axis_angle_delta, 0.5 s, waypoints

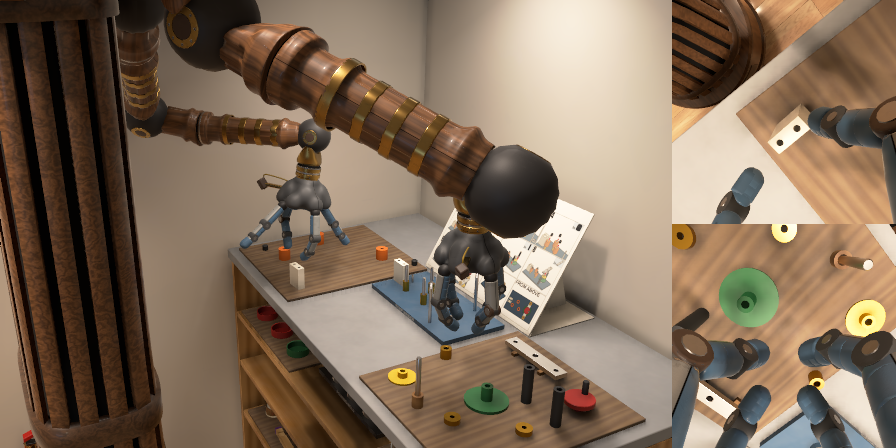R 540 -235 161, 0 0 -100, 0 100 0, 40, tips 0 -30 179, 30 0 179, 0 30 179, -30 0 179. L 437 327 111, -20 -2 -98, -11 99 0, 59, tips 0 40 179, 144 0 159, 0 -39 179, -144 0 159. Base. Camera -222 -1219 826, 41 83 -36, 89 -45 -1

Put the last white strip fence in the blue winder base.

right position: 0.0 0.0 0.0; rotation: 0.65 0.75 0.14 0.1; gripper: 3.9; thumb: 0.0 0.0 0.0; index: 0.0 0.0 0.0; middle: 0.0 0.0 0.0; ring: 0.0 0.0 0.0
left position: 0.0 0.0 -0.6; rotation: -0.12 0.99 -0.12 5.5; gripper: 6.0; thumb: 0.0 0.0 0.1; index: 0.3 0.0 -0.3; middle: 0.0 0.0 0.0; ring: -0.3 0.0 -0.2
base: 0.0 0.0 0.0
